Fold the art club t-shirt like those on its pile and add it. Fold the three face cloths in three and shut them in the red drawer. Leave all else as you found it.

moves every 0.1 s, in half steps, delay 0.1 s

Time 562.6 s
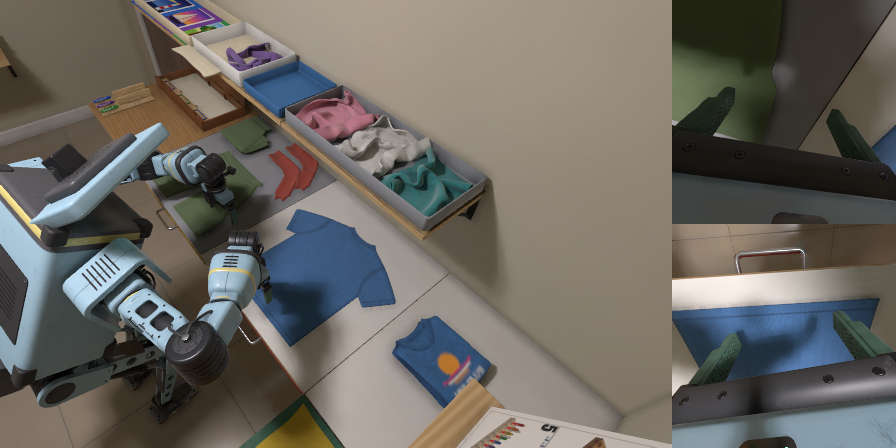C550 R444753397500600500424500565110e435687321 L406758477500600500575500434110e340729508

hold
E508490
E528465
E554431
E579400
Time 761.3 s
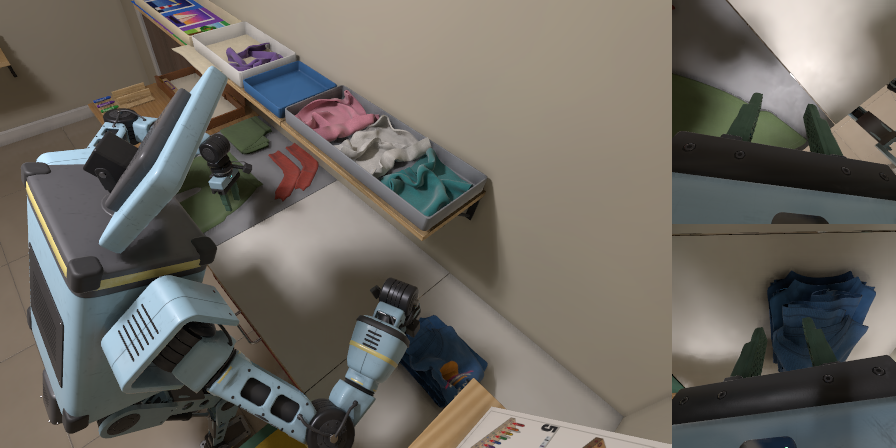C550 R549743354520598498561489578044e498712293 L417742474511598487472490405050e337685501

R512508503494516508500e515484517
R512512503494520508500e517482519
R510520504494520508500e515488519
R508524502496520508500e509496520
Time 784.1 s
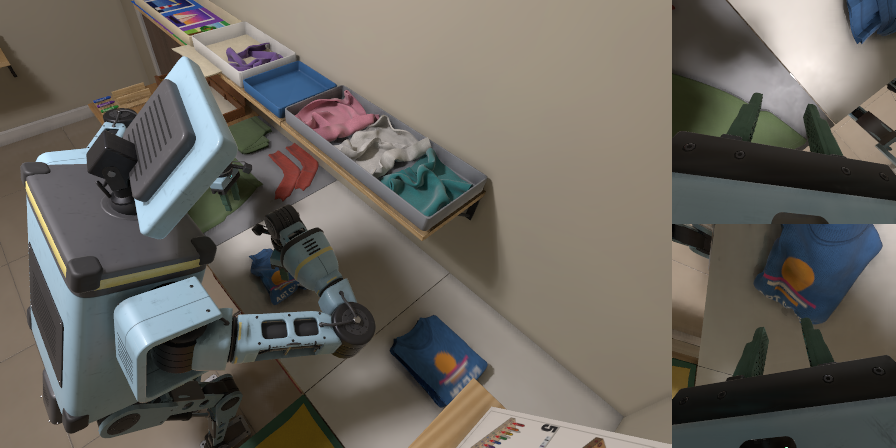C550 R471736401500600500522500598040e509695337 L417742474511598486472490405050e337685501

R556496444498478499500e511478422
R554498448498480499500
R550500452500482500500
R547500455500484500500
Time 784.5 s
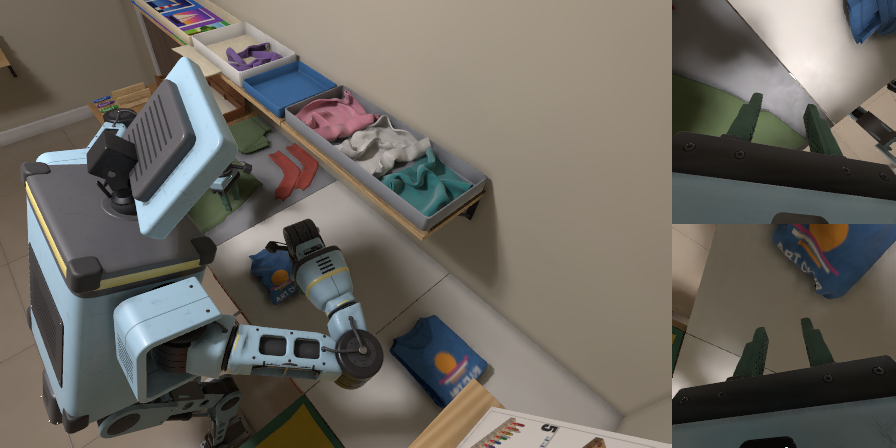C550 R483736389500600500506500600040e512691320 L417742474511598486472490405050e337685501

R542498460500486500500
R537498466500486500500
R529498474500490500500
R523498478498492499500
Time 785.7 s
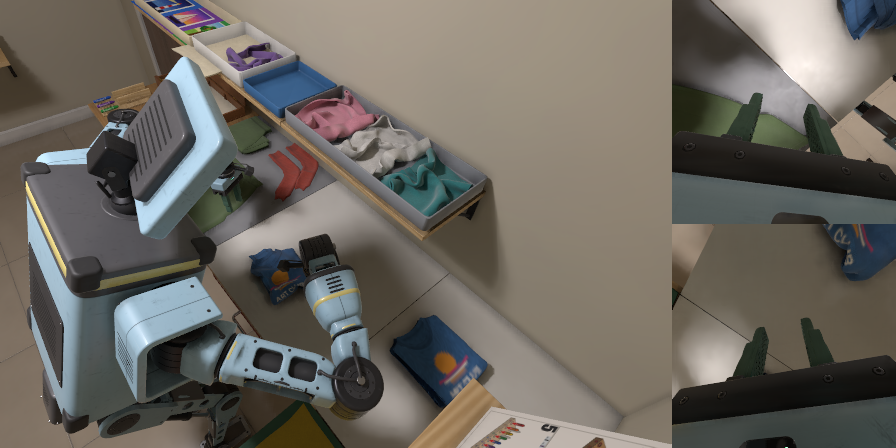C550 R491736379502600501490499599040e510689305 L419742473509599487463491407050e340685501

R471504515502492495500 L518500489504528500500
R466504517503490493500 L522500486504532500500
R462506520505490494500e504504530 L523502484504534500495
R462506520505488494500 L524502485506534501500
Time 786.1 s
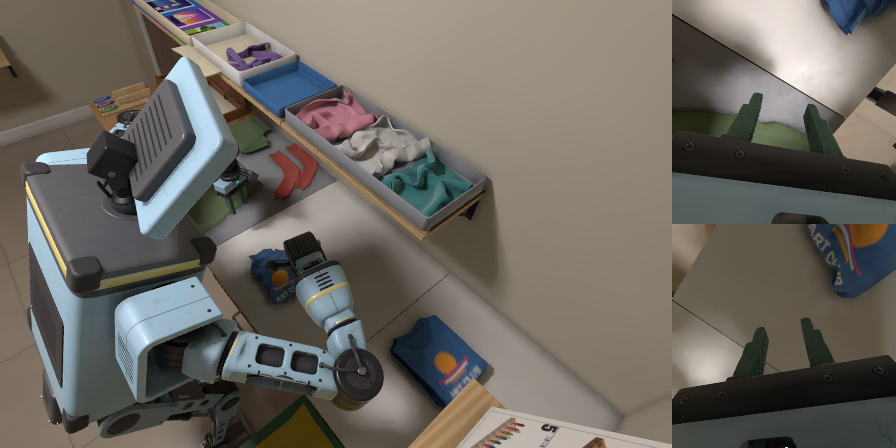C550 R485737383506600504483497598040e511691309 L424743470507599489444494417050e346686502

R464506521503488493500 L524502485506534501500
R464508521503490493500 L524502485506534501500
R464508521505490494500 L524504485506534501495
R464508521505488494500 L524504485506536501500
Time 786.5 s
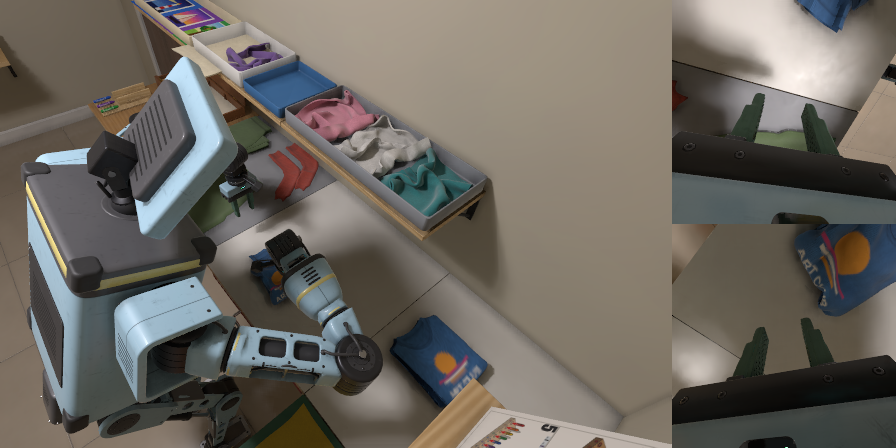C550 R476738388511599508473495596040e511693319 L430743466503600493423498437040e357688501

R467508520503488493500 L524504485506536501500e542496495
R466506522503488493500 L524502485506534501500e539492496
R468506523505490494500 L524502485504534500500
R467510525506490492500 L524504485504534500500
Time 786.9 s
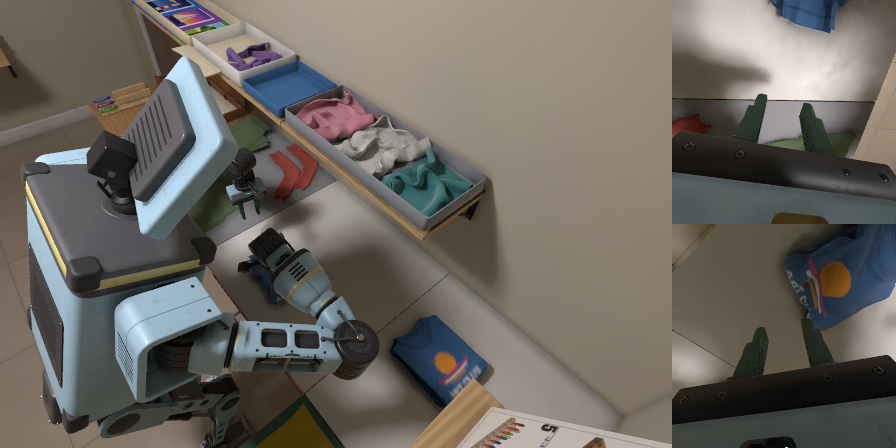C550 R469740392515598512466494594040e510695326 L434744463501600496410499456040e364687501

R466512522504488491500 L527504484506534501500
R468510523503488493500 L527504484504536500500
R468508523503490493500e490504546 L525504483502536501500
R469510525503492493500e492492551 L526506481502534501500
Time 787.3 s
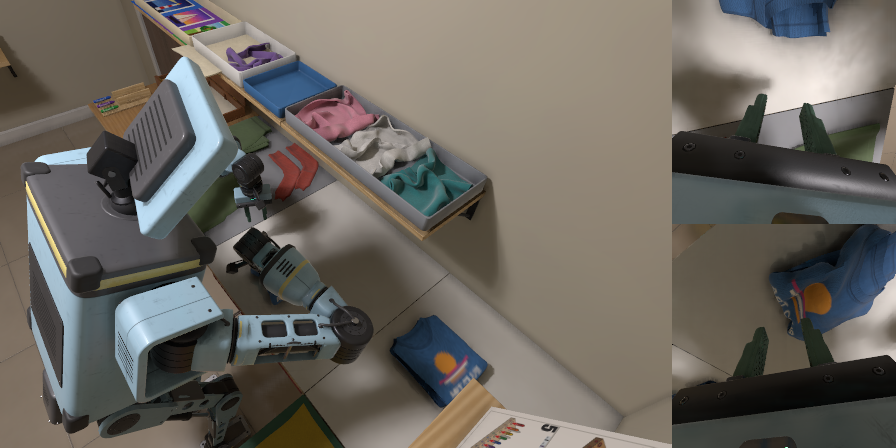C550 R462742397520597516458494590040e508699336 L440745460500600499402500482040e372687499

R469512525503492493500e491484553 L526506481500534500500
R469514525502492495500e488492551 L526506481498534499500
R471512526503492493500e482500549 L526506481498534499500
R469512525501492492500e481494553 L526508481497534501500
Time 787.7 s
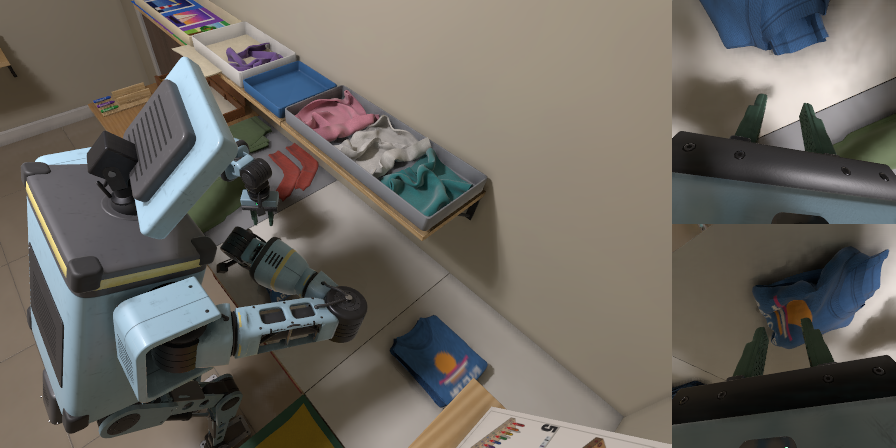C550 R455745403524595520452494588040e506697347 L446746456500600499400500508040e379688496

R467512525501492492500e482484555 L525506483497534501500
R467514525502492495500e480490550 L525510483498534499500
R470514524502492495500 L525510483500534500500
R471512526503492493500 L525510483500534500500
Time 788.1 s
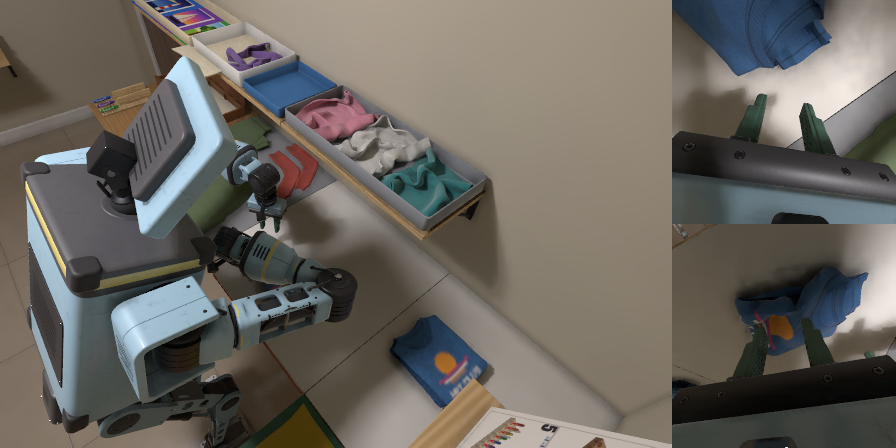C550 R448748408528593523447496584040e502695359 L452748452499600497406500534040e385688493

R472514529503492493500 L526510481498534499500
R470516528501492492500 L525512483497534501500
R471514526501494492500 L523512484497534501500
R472514523502494495500 L521512483498532499500
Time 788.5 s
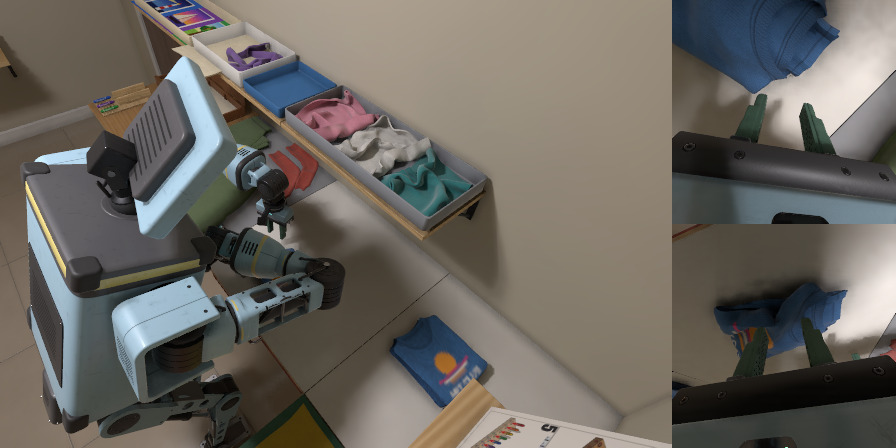C550 R442751414533591526441498581040e496697368 L457750448497600497418499557040e392689490

R475514522502494495500e476502529 L521510483500528500500
R480512520502494495500e480498526 L519508487500524500500
R483508519502494496500 L517506488498520499500
R487508514502496496500 L513506491498516499500
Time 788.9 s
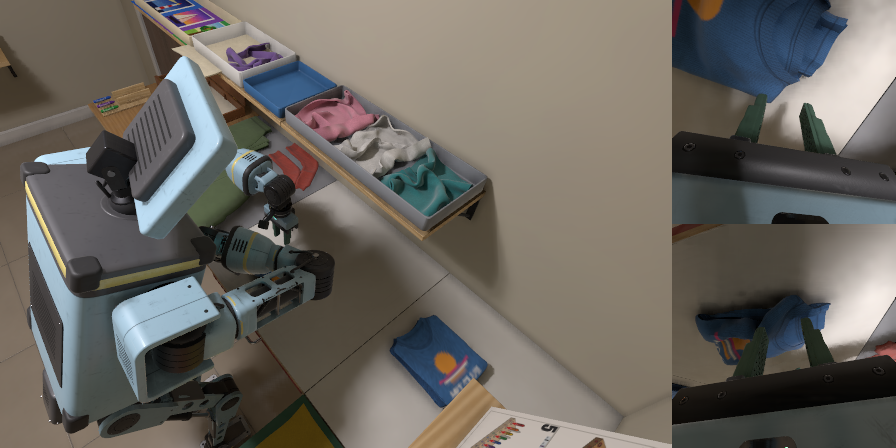C550 R437754419535589529438499578040e489698376 L462753444496600496432500573040e398690486

R491506509502496496500 L510504493500514500500
R496504505 L506502496
L503500499
L500500500
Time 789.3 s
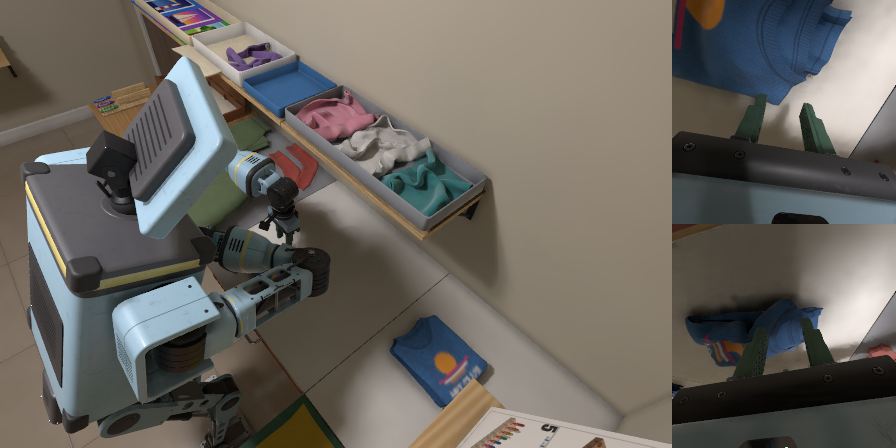C550 R435755421536588530436500577040e487699377 L463753443496600497437500578040e399691485

hold
R500502500 L500502500
R499510502 L502512501
R500520504500500500506 L504524502
R499526506 L505532502
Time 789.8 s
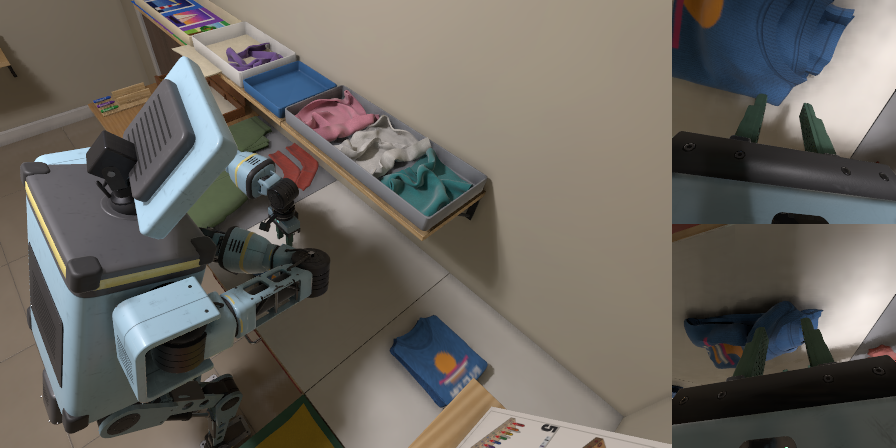C550 R435756421536588530436500577040e487699377 L463755444496600497437500577040e399691484

R501528507 L506534501
R501532507 L506536501e505512494
R501532507 L508536501e505510494
R499528506 L506532501
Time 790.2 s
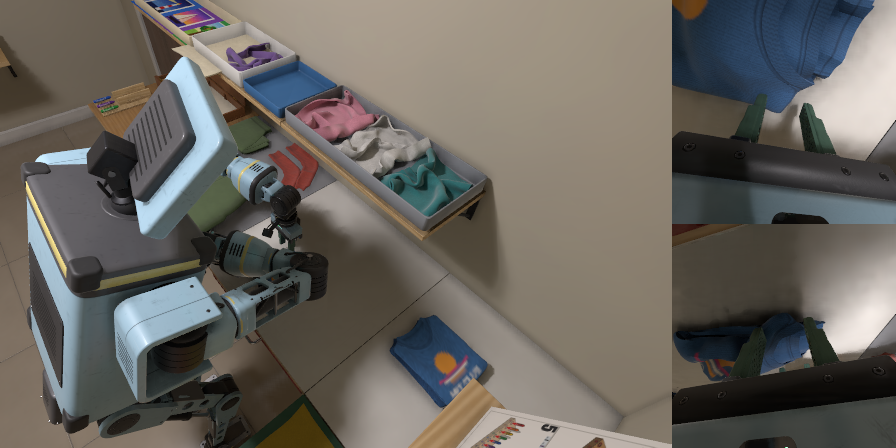C550 R436763423536588530436500577046e486702376 L465763444496600497437500578040e400694483

R498522505e494504504 L504528500
R498514504 L503516499
hold
L500500500
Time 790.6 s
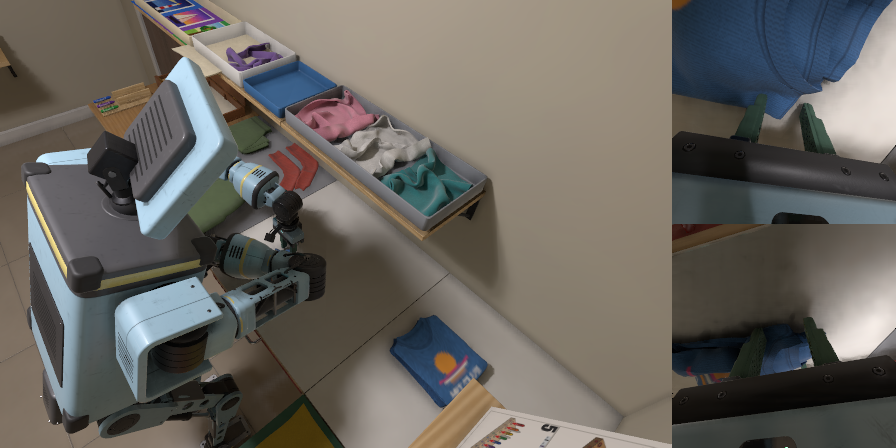C550 R435767424536588530436500577046e485704377 L466767444496600497437500577040e401697481

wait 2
R502502501 L500502500
R502504501 L500506500
R502506501 L500508500
R502506501 L500506500
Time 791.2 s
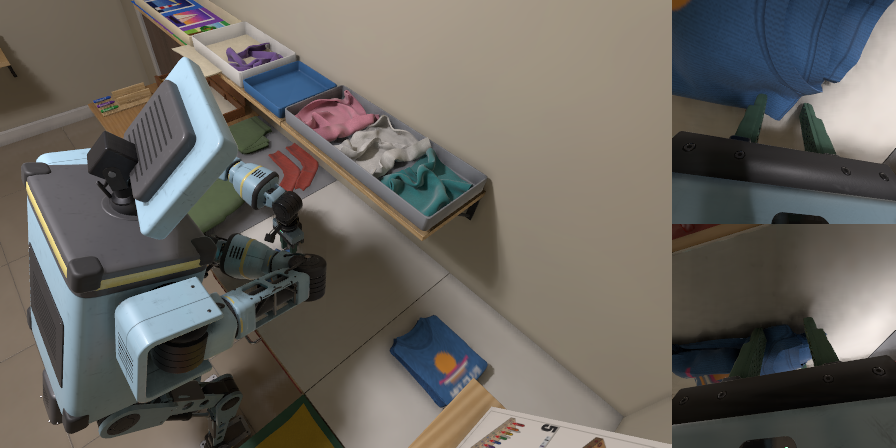C550 R436767424536588530436500577046e485704377 L466768444496600497437500577040e401697481

R503504503 L500506500
R503504503 L500508500
R502504501
R502506501
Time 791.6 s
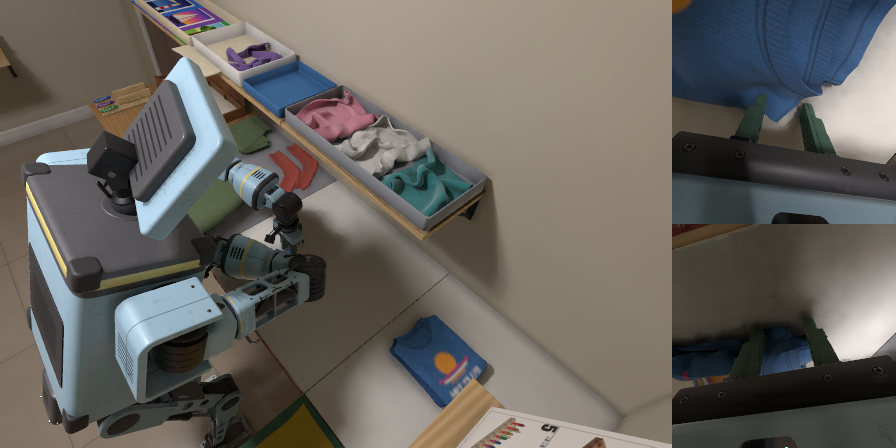C550 R436768424536588530436500577046e485705376 L466769444496600497437500578040e401698481

R502506501
R504504502
L497506501
hold
hold
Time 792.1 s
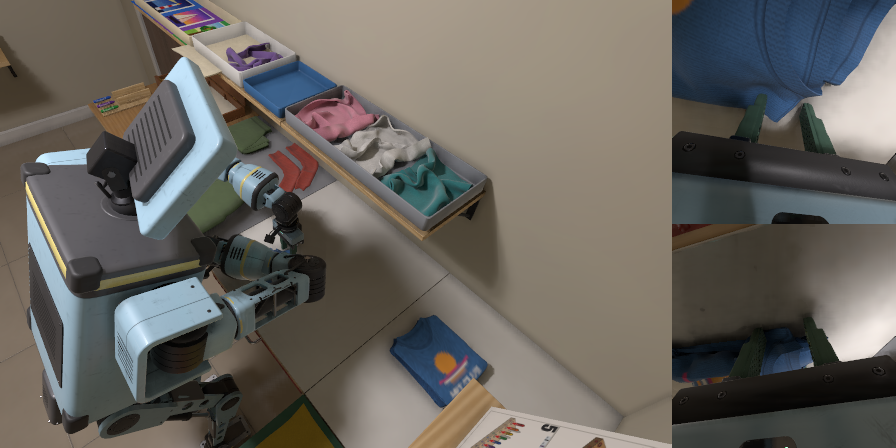C550 R436769424536588530436500577046e485705376 L466769444497600496437501577040e401698481

R504504502500500500494 L500506500499500502495
hold
R504504502500500500490 L500506500502500501495
L501506498
